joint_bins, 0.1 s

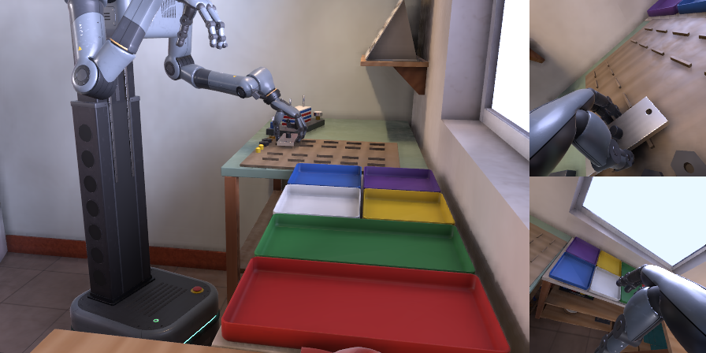R joints 11 18 -3 143 14 -115 20, 454 -247 1162, 0 0 -100, 100 0 0, 96, tips 17 -13 122, 29 106 123, 6 107 125, -18 107 121. L joints -21 14 -15 109 -14 -55 38, 434 285 830, 0 0 -100, -95 -30 0, 53, tips 16 -12 124, 27 -81 125, 6 -81 125, -13 -40 66. Torso joints 786. Base. Camera 1195 -1297 1198, -46 85 -28, 88 48 0

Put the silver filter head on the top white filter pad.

128 128 128 128 128 128 128 255 128 128 128 128 128 128 128 128 128 128 128 128 127 129 128 132 129 124 127 94 129 120 126 128 132 127 128 132 126 128 128 128 128 128 128 128
